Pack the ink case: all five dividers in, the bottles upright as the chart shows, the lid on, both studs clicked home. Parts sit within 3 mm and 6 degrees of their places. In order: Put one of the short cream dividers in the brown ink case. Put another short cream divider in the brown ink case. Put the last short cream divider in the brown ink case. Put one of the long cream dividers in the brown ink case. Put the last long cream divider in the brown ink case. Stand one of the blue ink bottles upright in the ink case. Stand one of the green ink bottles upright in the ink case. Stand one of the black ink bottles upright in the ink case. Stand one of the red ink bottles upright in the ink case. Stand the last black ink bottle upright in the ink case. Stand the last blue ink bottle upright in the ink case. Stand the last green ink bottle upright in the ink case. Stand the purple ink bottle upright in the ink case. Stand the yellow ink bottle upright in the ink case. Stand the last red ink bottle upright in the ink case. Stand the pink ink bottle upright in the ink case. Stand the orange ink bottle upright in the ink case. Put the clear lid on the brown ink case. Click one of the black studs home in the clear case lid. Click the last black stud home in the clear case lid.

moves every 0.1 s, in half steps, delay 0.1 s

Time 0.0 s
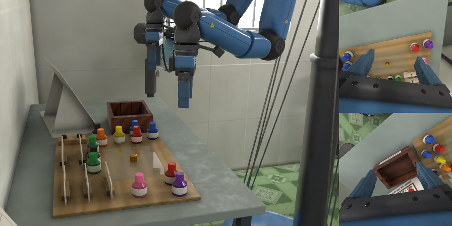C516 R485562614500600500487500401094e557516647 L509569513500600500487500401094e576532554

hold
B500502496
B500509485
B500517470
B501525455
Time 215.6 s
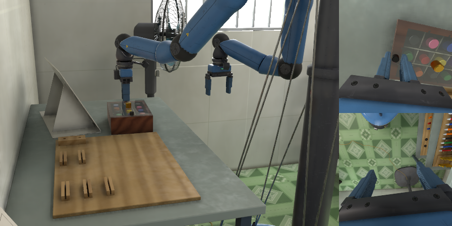C516 R555603680500600500408500462094e619564635 L453602644500600500522500402024e513539589

hold
hold
L500476500
L500450500
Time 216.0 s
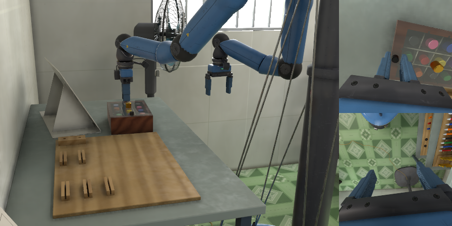C516 R555604680500600500408500462094e619564635 L453601644501600500522500402024e513540589

L504432498
L511424495500500500540
L514434490500500500540
L515452486500500500540
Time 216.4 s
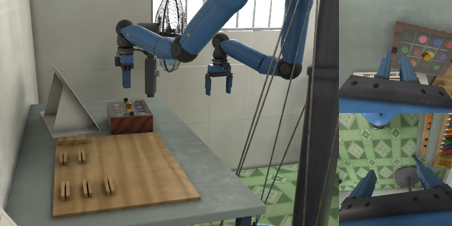C516 R555603680500600500408500462094e619564635 L455585643500600501522501402029e513540589

L519470479498500499540
L523484477498500499540
L516492484500500500536
hold
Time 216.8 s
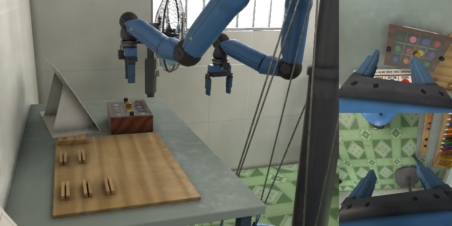C516 R555603680500600500408500462094e619564635 L459581639500600501522501402087e516544586

hold
hold
hold
hold
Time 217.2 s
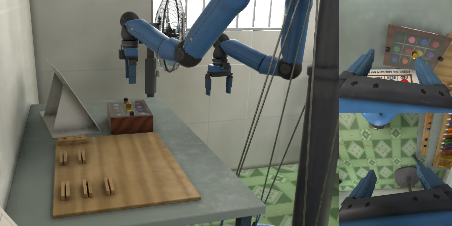C516 R555604680500600500408500462094e619564635 L459581639500600500522500402094e516544586

hold
hold
L500500500
hold
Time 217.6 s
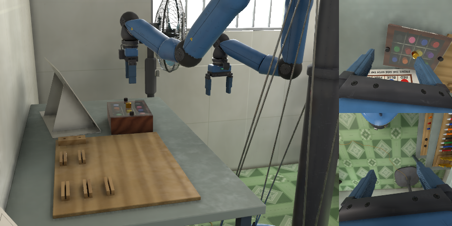C516 R555603680500600500408500462094e619564635 L459581639500600500522500402094e516544586

hold
hold
hold
hold
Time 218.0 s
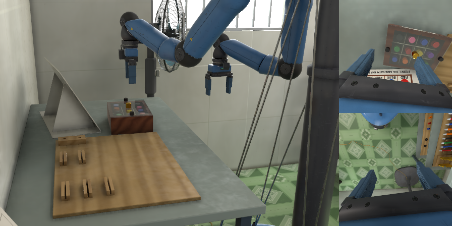C516 R555604680500600500408500462094e619564635 L459581639500600500522500402094e516544586

done
